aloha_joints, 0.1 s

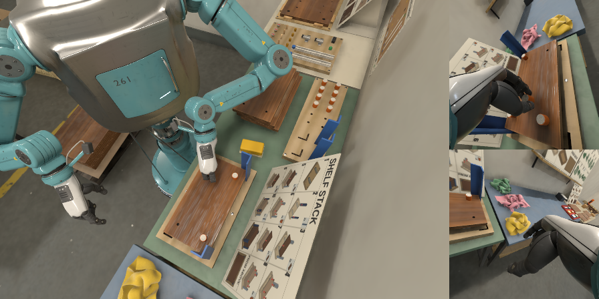R joints 11 50 -18 144 26 -95 68, 376 -252 180, 2 18 -98, 95 -31 -3, 47, tips 15 4 124, 15 89 126, 6 44 74. L joints 53 33 -78 123 21 -82 66, 406 65 114, 0 1 -100, -95 30 0, 12, tips 15 -32 124, 24 -59 125, 6 -59 126. Torso joints 362. Base. Camera 687 21 808, -42 16 -89, 47 88 -6
[0.932, 0.581, -1.360, 2.143, 0.368, -1.438, 1.146, 0.12, 0.015, -0.032, 0.124, 0.024, -0.059, 0.125, 0.006, -0.059, 0.126, 0.197, 0.871, -0.320, 2.511, 0.462, -1.654, 1.189, 0.49, 0.015, 0.004, 0.124, 0.015, 0.089, 0.126, 0.006, 0.044, 0.074, 0.362, 0.000, 0.000, 0.000]

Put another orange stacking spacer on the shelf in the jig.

[0.972, 0.439, -1.359, 1.989, 0.388, -1.413, 1.112, 0.00, 0.015, -0.043, 0.121, 0.023, -0.054, 0.123, 0.006, -0.052, 0.124, 0.197, 0.871, -0.317, 2.513, 0.465, -1.654, 1.189, 0.49, 0.015, 0.004, 0.125, 0.015, 0.088, 0.125, 0.006, 0.044, 0.074, 0.361, 0.000, 0.000, 0.000]
